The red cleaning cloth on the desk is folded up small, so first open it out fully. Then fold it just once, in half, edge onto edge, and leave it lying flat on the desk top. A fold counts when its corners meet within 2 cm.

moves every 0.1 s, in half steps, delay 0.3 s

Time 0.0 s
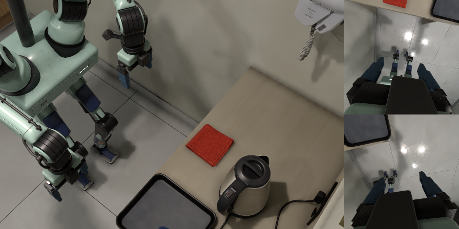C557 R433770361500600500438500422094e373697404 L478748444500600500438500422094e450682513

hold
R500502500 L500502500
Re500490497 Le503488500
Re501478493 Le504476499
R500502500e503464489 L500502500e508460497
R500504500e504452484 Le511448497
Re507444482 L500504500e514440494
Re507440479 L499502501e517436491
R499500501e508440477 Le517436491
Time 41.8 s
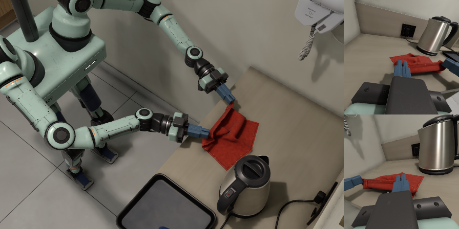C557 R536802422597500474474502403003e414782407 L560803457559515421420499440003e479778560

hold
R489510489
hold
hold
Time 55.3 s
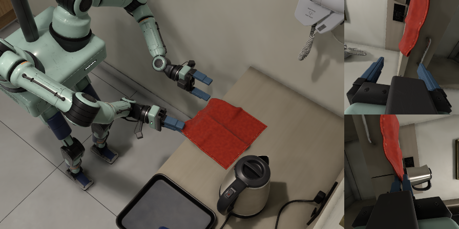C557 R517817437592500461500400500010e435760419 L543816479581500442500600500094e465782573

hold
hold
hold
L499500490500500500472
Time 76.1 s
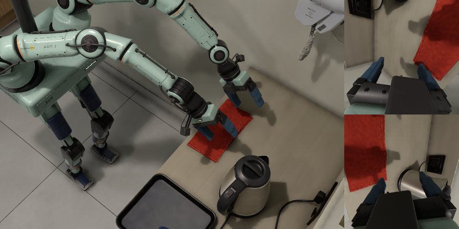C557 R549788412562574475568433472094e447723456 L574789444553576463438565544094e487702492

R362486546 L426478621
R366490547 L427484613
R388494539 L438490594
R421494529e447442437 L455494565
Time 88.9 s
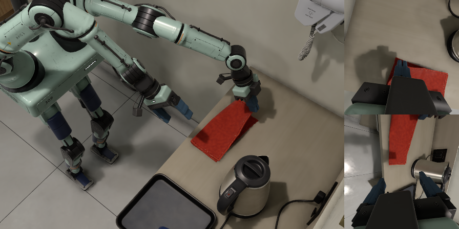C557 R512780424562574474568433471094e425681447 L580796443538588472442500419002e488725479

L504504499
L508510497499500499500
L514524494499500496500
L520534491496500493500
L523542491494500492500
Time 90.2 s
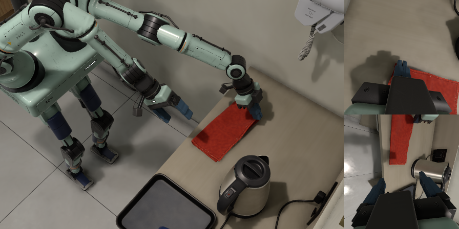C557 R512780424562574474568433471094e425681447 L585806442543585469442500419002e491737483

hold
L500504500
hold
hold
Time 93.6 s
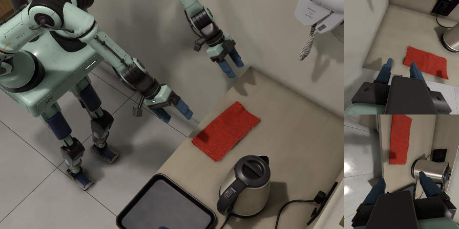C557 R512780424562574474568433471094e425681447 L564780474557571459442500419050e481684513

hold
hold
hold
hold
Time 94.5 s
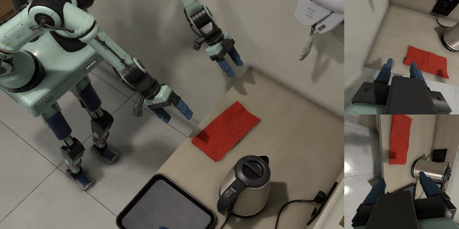C557 R512780424562574474568433471094e425681447 L564780475557571459442500419050e481684514

done
